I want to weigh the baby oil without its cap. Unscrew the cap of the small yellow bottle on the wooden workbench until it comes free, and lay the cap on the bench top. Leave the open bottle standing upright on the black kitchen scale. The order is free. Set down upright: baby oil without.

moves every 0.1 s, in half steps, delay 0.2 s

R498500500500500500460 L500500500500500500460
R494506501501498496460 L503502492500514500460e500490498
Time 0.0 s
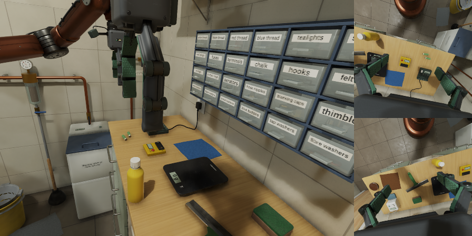C522 R488526320500600500459500591138e453493247 L446539430500600500458500591138e369510457

R487518504503496492460e490492476 L509508479500534500460e501476494
R476536508506492487460e487496457 L517514458500568500460e502454488
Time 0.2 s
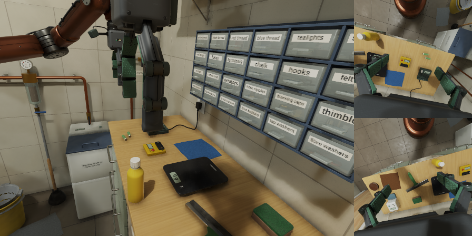C522 R488526320500600500459500591133e453493247 L446539430500600500459500591132e369510457

R468552511511490480465 L524522439500596500460e506432479
R457568515514486474500 L532524428500618498460e513432472
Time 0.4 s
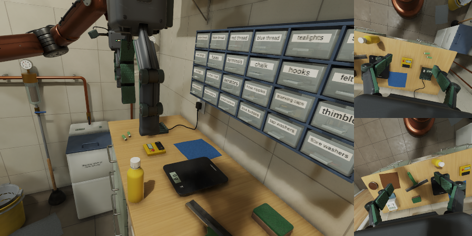C522 R487527320502600501458500591121e452492246 L447540429500600500469500595119e369508456

R450580518517484470500 L535528425500628498460e528462468
R444588521519482471500 L537528423500634498460e542498466
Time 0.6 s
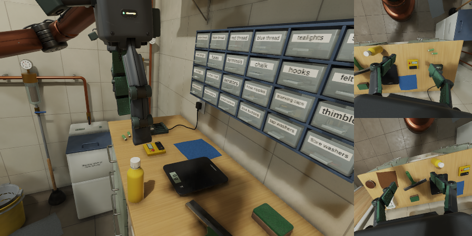C522 R483534322511599505454500589098e450494239 L450542422500600500507500600097e370500453

R443592523521482469500 L537530421500634500464e553522464
R444592521523480471500e480538436 L537532421500634500500e555528460
